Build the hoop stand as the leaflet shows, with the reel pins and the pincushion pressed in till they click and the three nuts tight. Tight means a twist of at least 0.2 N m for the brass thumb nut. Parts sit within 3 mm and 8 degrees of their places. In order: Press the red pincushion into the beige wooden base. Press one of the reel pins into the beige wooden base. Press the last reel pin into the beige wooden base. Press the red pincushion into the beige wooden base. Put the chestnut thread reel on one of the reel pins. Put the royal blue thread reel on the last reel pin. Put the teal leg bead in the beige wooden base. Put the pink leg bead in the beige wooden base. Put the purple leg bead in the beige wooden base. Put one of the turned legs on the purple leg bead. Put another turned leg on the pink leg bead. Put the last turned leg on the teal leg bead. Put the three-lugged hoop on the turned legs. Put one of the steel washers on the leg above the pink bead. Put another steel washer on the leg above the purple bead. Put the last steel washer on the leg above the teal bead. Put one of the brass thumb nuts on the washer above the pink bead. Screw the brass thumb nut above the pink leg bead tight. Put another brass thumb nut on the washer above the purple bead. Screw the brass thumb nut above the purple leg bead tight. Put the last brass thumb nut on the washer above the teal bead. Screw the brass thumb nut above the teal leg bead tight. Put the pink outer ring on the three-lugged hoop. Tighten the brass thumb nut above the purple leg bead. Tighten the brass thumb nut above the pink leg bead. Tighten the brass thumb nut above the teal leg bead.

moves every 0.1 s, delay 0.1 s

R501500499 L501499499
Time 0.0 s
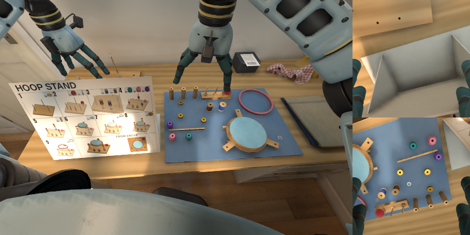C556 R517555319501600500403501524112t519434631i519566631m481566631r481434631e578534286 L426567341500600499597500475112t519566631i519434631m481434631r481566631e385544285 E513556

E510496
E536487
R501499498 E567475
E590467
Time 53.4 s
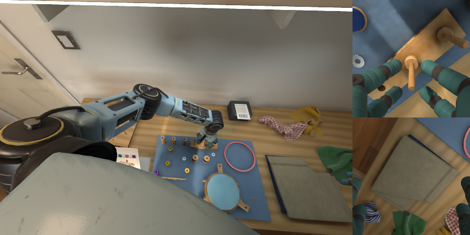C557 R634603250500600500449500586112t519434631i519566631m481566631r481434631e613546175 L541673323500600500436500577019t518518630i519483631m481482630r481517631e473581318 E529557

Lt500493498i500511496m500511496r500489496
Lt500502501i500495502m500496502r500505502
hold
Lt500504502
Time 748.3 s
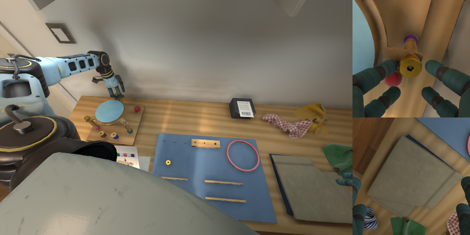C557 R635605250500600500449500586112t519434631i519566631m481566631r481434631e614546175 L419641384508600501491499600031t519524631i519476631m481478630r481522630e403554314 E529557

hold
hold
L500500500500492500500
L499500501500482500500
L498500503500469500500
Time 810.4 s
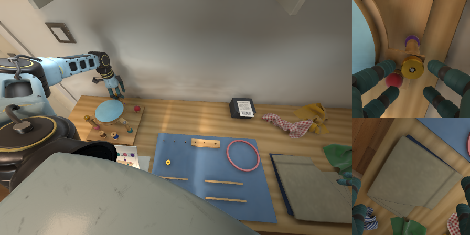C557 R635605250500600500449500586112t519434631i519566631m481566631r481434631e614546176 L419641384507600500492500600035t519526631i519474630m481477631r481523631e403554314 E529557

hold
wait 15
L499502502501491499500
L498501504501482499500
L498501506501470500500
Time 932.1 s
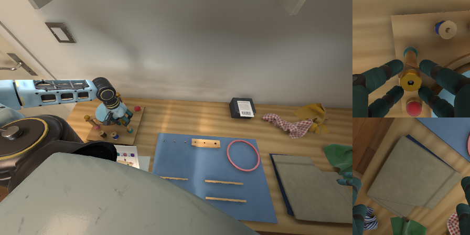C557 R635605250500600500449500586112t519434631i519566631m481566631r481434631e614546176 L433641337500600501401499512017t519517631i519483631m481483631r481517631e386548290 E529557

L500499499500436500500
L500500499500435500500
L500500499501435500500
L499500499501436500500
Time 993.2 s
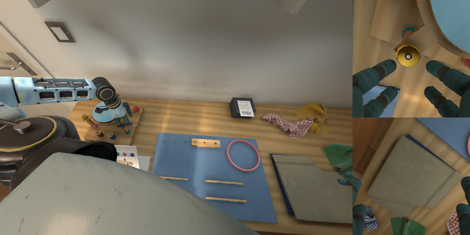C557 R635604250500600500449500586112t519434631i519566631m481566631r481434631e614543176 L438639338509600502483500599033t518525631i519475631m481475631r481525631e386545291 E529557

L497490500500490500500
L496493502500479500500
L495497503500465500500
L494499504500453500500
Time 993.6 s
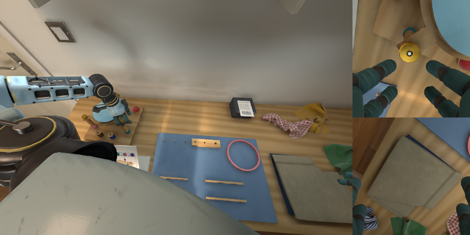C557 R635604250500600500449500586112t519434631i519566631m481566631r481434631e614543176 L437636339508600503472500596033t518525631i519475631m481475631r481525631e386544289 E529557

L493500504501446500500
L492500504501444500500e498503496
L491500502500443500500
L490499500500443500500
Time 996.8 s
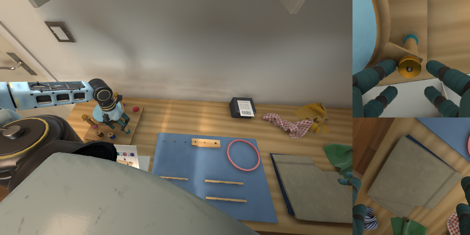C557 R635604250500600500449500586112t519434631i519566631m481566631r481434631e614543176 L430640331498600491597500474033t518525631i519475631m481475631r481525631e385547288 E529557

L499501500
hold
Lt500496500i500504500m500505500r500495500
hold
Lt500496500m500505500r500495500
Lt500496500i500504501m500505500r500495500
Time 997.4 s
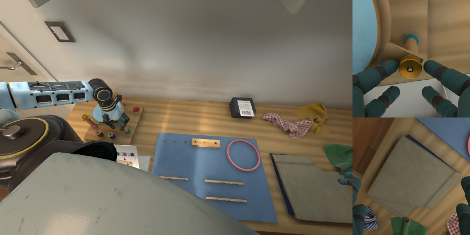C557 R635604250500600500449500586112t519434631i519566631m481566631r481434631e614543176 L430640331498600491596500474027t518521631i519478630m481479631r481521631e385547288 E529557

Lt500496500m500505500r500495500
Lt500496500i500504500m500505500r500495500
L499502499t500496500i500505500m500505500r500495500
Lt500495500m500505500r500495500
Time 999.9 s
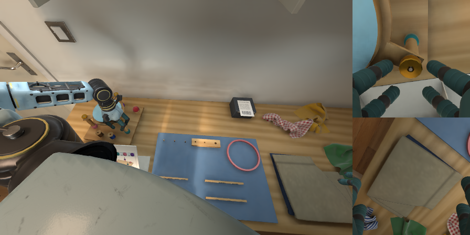C557 R635604250500600500449500586112t519434631i519566631m481566631r481434631e614543176 L430640331498600491596500474038t518525631i519471630m481477631r481523631e385547288 E529557

Li500505500
hold
hold
hold
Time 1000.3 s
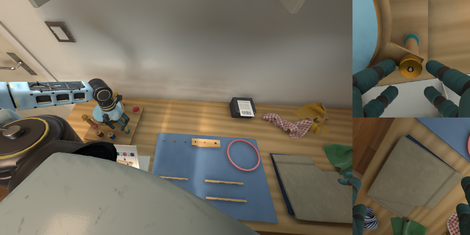C557 R635604250500600500449500586112t519434631i519566631m481566631r481434631e614543176 L430640331497600491596500474033t518524631i519475630m481476631r481524631e385547288 E529557

L500501500500496499500
L500501500500492499500
L501502500500488499500
L501502499499485500500
L501502498499482500500i500500501
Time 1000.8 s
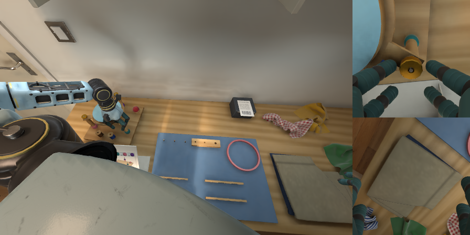C557 R635604250500600500449500586112t519434631i519566631m481566631r481434631e614543176 L430640331499600491598500482033t518524631i519475630m481476631r481524631e385546288 E529557

L502502498499481499500
L502502498500481499500
L502501499500482499500
L502500499500482500500
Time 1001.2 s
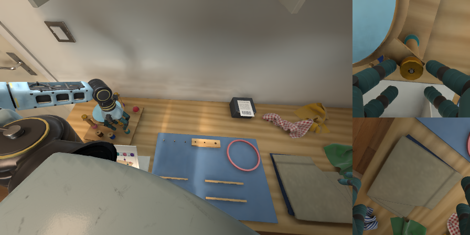C557 R635604250500600500449500586112t519434631i519566631m481566631r481434631e614543176 L431641331501600491600500504033t518524631i519475631m481476631r481524631e385546288 E529557

L502499500500482500500
L503499500500484500500
L502499500500488500500
L501500500500493500500
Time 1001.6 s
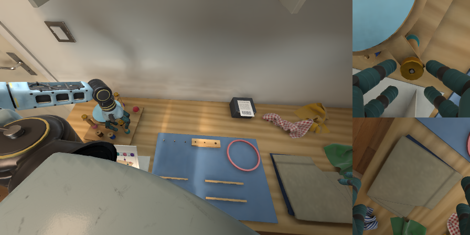C557 R635604250500600500449500586112t519434631i519566631m481566631r481434631e614543176 L432641331503600491597500526033t518524631i519475631m481476631r481524631e385546288 E529557

hold
hold
hold
L500499498
hold
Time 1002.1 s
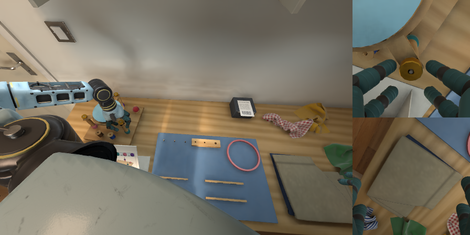C557 R635604250500600500449500586112t519434631i519566631m481566631r481434631e614543176 L433641331503600491595500532033t518524631i519475631m481476631r481524631e385546288 E529557

hold
hold
L499499499t500495500i500505500m500505500r500495500
hold
Lt500495500i500506500m500505500
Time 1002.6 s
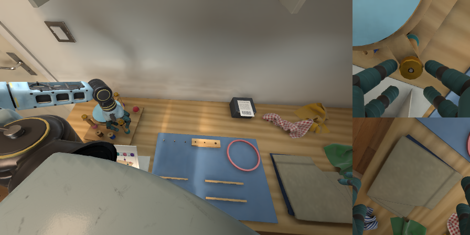C557 R635604250500600500449500586112t519434631i519566631m481566631r481434631e614543176 L433641331503600491595500532028t518522631i519477631m481478631r481522631e385546288 E529557

Lt500495500i500506500m500505500r500495500
Lt500497500i500506500m500505500r500495500
Lt500501500i500500499m500505500
Lm500505500r500495500
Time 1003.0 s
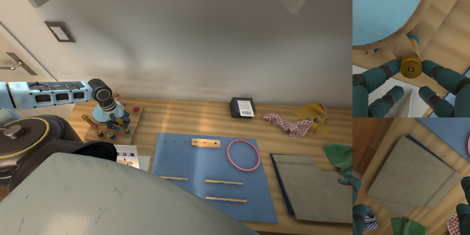C557 R635604250500600500449500586112t519434631i519566631m481566631r481434631e614543176 L433640331503600491595500532020t518518631i519482632m481484631r481517631e385546288 E529557

Lm500505500r500495500
Li500499500m500505500
Lm500505500r500495500
Lm500505500r500495500
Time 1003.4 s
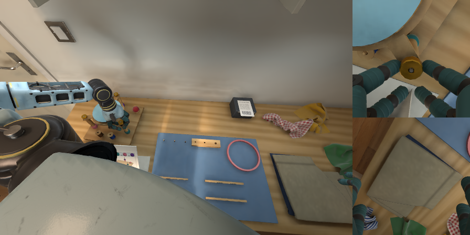C557 R635604250500600500449500586112t519434631i519566631m481566631r481434631e614543176 L433641331503600491595500532022t518520631i519481631m481489631r481512631e385546288 E529557

Lm500505500r500495500
Li500499500m500504500r500495500
Lt500497499i500503499m500503498r500498499
Lt500493498i500509498m500509496r500492496
Lt500495500i500504501m500503500r500497500
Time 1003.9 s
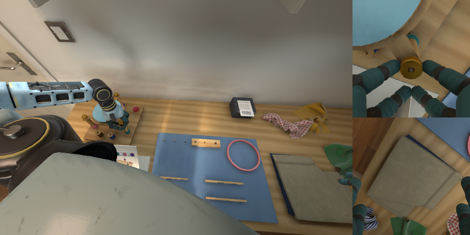C557 R635604250500600500449500586112t519434631i519566631m481566631r481434631e614543176 L433641331503600491595500532022t518519631i519481631m481493632r481507631e385546288 E529557

Lt500498499i500502499m500504498r500496498
Lt500495498i500508497m500509496r500490496
Lt500491496i500514494m500516492r500484492
hold
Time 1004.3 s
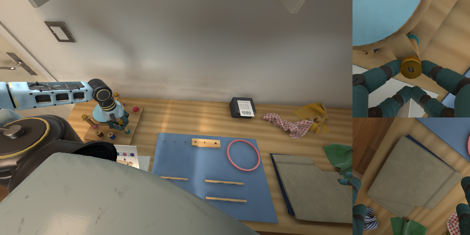C557 R635604250500600500449500586112t519434631i519566631m481566631r481434631e614543176 L433640331503600491595500532016t518516630i519484630m481496631r481505631e385546288 E529557

Lt500495499i500508498m500508496r500492496
Lt500500501i500501500m500499499r500501499
Lt500503501i500497501m500494500r500506500
Lt500507500i500493500m500488500r500512500
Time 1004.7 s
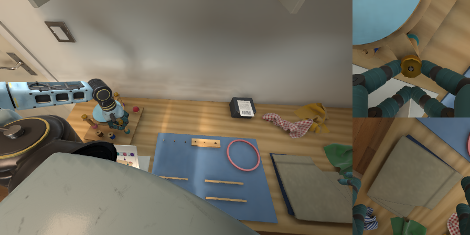C557 R635604250500600500449500586112t519434631i519566631m481566631r481434631e614543176 L433640331503600491595500532015t518515630i519484630m481495631r481506630e385546288 E529557

Lt500514500i500486500m500482500r500518500
Lt500510500i500490500m500485500r500514500
Lt500502500i500498500
hold
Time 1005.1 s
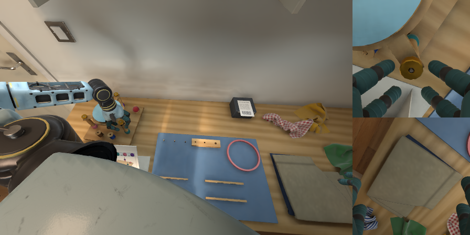C557 R635604250500600500449500586112t519434631i519566631m481566631r481434631e614543176 L433641331503600491595500532038t518528631i519473631m481478631r481522631e385546288 E529557

hold
hold
L499496499t500501500i500499500r500501500
L498491498500501500500t500500501i500500501m500499500
L497488497500510500500e497500491
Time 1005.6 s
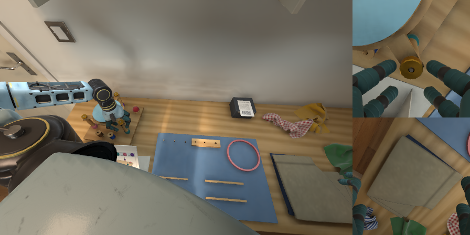C557 R635604250500600500449500586112t519434631i519566631m481566631r481434631e614543176 L433640331503600491595500532034t518525630i519475630m481476631r481524631e385546287 E529557

L496488497500521500500e497500492
L495491498500536500500e499501496
L493495499500547500500e500499499
L493498501500554500500e500499501
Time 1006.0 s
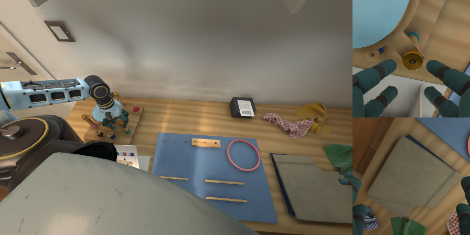C557 R635603250500600500449500586112t519434631i519566631m481566631r481434631e614543176 L431636330501600491600500509034t518525631i519475631m481475631r481525631e384546285 E529557

L493499502500556500500
L493499503500557500500
L493499504500557500500
L493500504500557500500
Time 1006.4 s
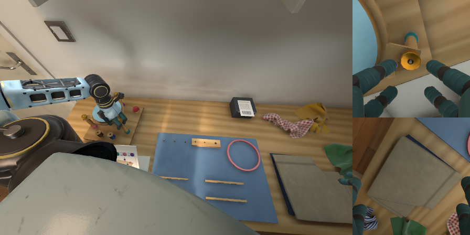C557 R635603250500600500449500586112t519434631i519566631m481566631r481434631e614543176 L429635331495600492583500444034t518525631i519475631m481475631r481525631e384545285 E529557

L494499505500557500500
L496499506500557500500e499500500
L498499507500557500500e500501499
L499499507500557500500
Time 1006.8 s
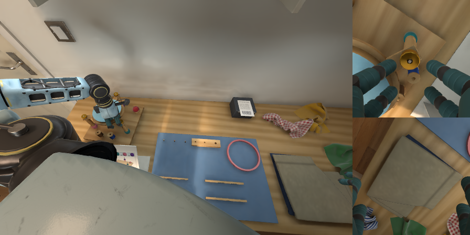C557 R635603250500600500449500586112t519434631i519566631m481566631r481434631e614543176 L426635333491600497526500403034t518525631i519475631m481475631r481525631e384544286 E529557

L500500506500557500500
L502499507500557500500
L503499507500557500500
L504499506500557500500e500500500
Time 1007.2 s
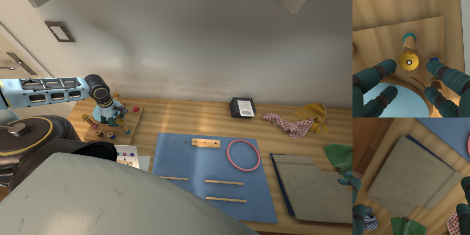C557 R635604250500600500449500586112t519434631i519566631m481566631r481434631e614543176 L426635336492600503456499410034t518525631i519475631m481475631r481525631e384544286 E529557

L505499505500557500500e500501499
L507500503500557500500
L507500502501557500500
L508500501500557500500
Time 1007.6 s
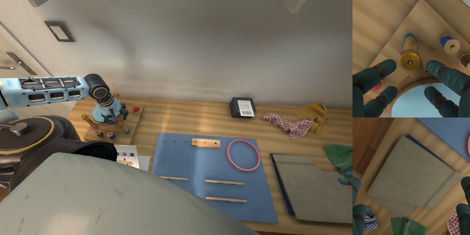C557 R635603250500600500449500586112t519434631i519566631m481566631r481434631e614543176 L428635339496600508408499461034t518525631i519475631m481475631r481525631e385543286 E529557

L508499500500557500500
L508500498500557500500
L507500496500557500500e498500498
L507499495500557500500
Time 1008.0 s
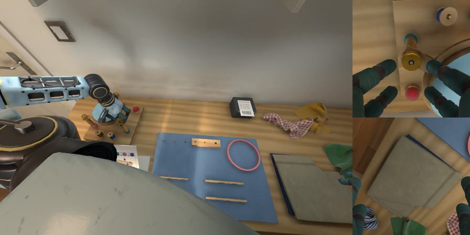C557 R635603250500600500449500586112t519434631i519566631m481566631r481434631e614543176 L431635340502600509405499531034t518525631i519475631m481475631r481525631e385542286 E529557

L506498494500557499500
L505500493500557499500
L504501492500555500500
L502503493500547500500
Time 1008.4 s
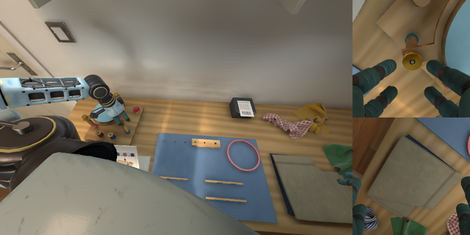C557 R635604250500600500449500586112t519434631i519566631m481566631r481434631e614543176 L434636338508600505449500586034t518525631i519475631m481475631r481525631e385543286 E529557

L501506494500536500500
L500509496500521500500
L500510497
L499509499
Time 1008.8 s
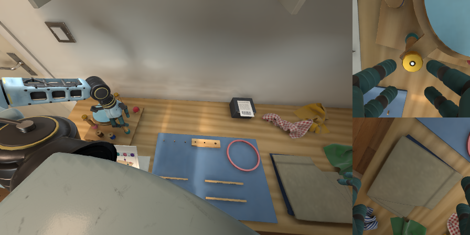C557 R635604250500600500449500586112t519434631i519566631m481566631r481434631e614543176 L435638336509600501495500600034t518525631i519475631m481475631r481525631e385543288 E529557

L499507500
L499505500
hold
hold
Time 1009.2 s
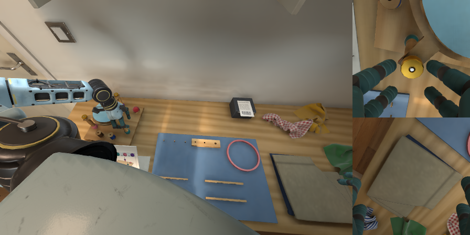C557 R635604250500600500449500586112t519434631i519566631m481566631r481434631e614543176 L435641336509600500497500600034t518525631i519475631m481475631r481525631e386543289 E529557

hold
L500499499
hold
L500499500
hold
Lt500494499i500506499m500505500r500496500
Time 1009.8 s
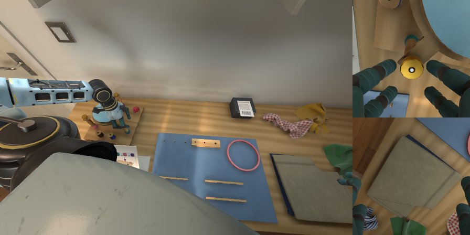C557 R635604250500600500449500586112t519434631i519566631m481566631r481434631e614543176 L435641336509600500496500600034t518525631i519475631m481475631r481525631e386543290 E529557

hold
Lt500495500i500506500m500505500
Lt500496500i500505500m500505500r500496500
Lt500501500i500504500m500505500
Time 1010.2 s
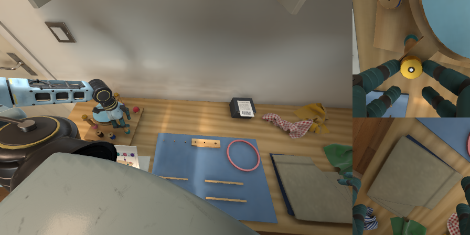C557 R635604250500600500449500586112t519434631i519566631m481566631r481434631e614543176 L435641336509600500496500600023t518519631i519481631m481480631r481521631e386543290 E529557

Li500499500m500505500r500496500
Lm500505500r500496500
Lm500505500
Lm500505500r500496500
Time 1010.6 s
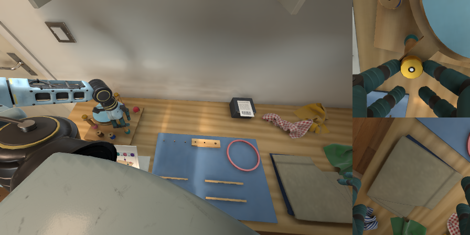C557 R635604250500600500449500586112t519434631i519566631m481566631r481434631e614543176 L435641336509600500496500600024t518521631i519480631m481486631r481516631e386543290 E529557

Lm500505500
Lm500505500r500496500
Lm500505500r500496500
Lm500505500
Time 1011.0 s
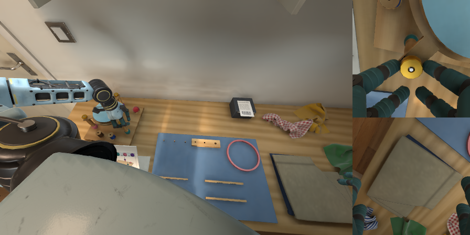C557 R635604250500600500449500586112t519434631i519566631m481566631r481434631e614543176 L435641336509600500496500600025t518521631i519480631m481491631r481513631e386543290 E529557

Lr500496500
Lr500496500
hold
Lr500496500
Lr500495500
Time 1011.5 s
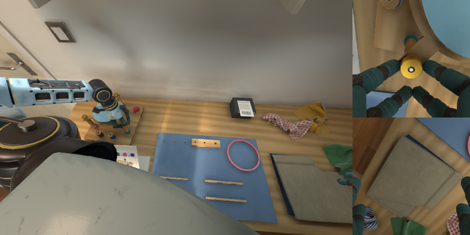C557 R635604250500600500449500586112t519434631i519566631m481566631r481434631e614543176 L435641336509600500496500600025t518521631i519480631m481494631r481509631e386543290 E529557

Lt500497499i500506498m500507497r500495498
Lt500496500i500505500m500502499r500497500
hold
L499499499500503500500t500497499i500506498m500507497r500492497
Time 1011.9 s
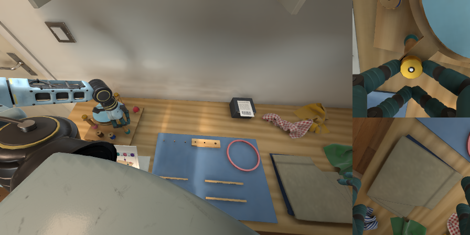C557 R635604250500600500449500586112t519434631i519566631m481566631r481434631e614543176 L435641336509600500496500600020t518518631i519482631m481495631r481506631e386543290 E529557

L499500498500508499500t500488495i500519492m500519489r500480489e499503498
L499500497500513499500t500480491i500530484m500531480r500470480
L499500497501516500500t500480490i500531482m500533476r500468476
L499500497501514500500t500482491m500532477
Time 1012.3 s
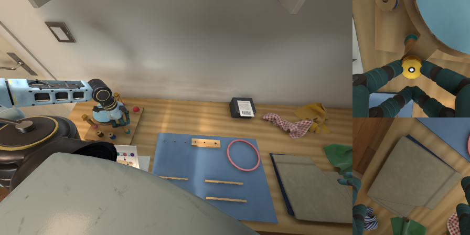C557 R635604250500600500449500586112t519434631i519566631m481566631r481434631e614543176 L435640336509600499507500600012t518514629i519486630m481498630r481504631e386544289 E529557

L499500498500509500500t500482492
Lm500528479r500466476
Lm500527480r500464475
hold
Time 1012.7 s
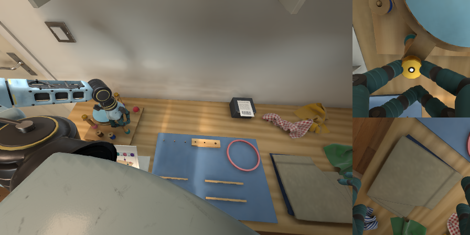C557 R635604250500600500449500586112t519434631i519566631m481566631r481434631e614543176 L435641335509600499517500598012t518514629i519486630m481503627r481508633e386544289 E529557

hold
Lt500485494i500524487m500518487r500470480
Lt500495498i500510496m500505496r500488493
Lt500501500i500499500m500496501r500502499
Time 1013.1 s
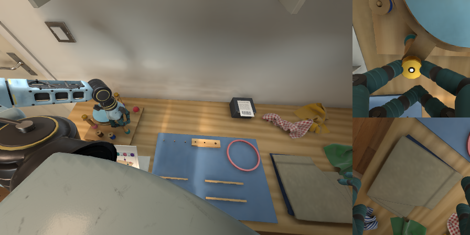C557 R635604250500600500449500586112t519434631i519566631m481566631r481434631e614543176 L435641335509600499517500598012t518514629i519486630m481504627r481508633e386544289 E529557

Lt500505500i500496500m500491501r500506499
Lt500509501i500492501m500483503r500512499
Lt500514501i500487501m500478503r500515499
Lt500508501i500491501m500481503r500511499
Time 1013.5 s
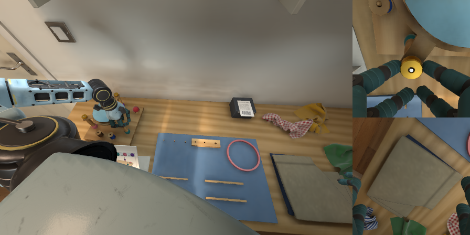C557 R635604250500600500449500586112t519434631i519566631m481566631r481434631e614543176 L435641335509600499517500598025t518522630i519480630m481492629r481517632e386544289 E529557

Lt500500501i500497500r500505499
Li500501500m500493501
hold
hold
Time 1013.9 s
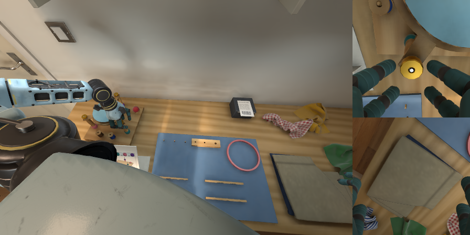C557 R635604250500600500449500586112t519434631i519566631m481566631r481434631e614543176 L435641335509600499517500598034t518525631i519475631m481477631r481525631e386544289 E529557

hold
Lt500495500i500505500m500505500r500495500
Lm500505500
Lt500495500i500505500m500505500r500495500
Lt500495500i500504500m500505500r500495500
Lt501500500i500504500m500505500r500495500
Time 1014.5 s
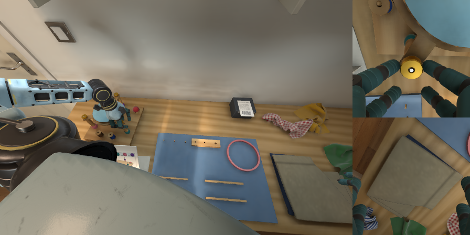C557 R635604250500600500449500586112t519434631i519566631m481566631r481434631e614543176 L435641335509600499517500598024t518520631i519480631m481480631r481520631e386544289 E529557

Lt500501500i500499500m500505500r500495500
Lm500505500r500495500
Lm500505500r500495500
Lm500505500r500495500
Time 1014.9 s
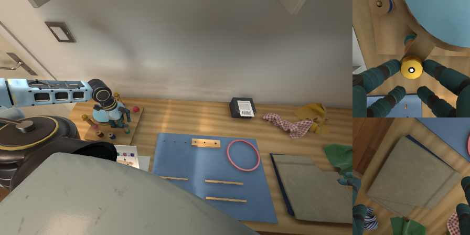C557 R635604250500600500449500586112t519434631i519566631m481566631r481434631e614543176 L435641335509600499517500598024t519520631i519480631m481486631r481515631e386544289 E529557

Lm500505500r500495500
L499499497500508500500m500505500r500495500
L499499495500523500500m500505500r500495500
L499499494500532500500t500499500m500502500r500497500
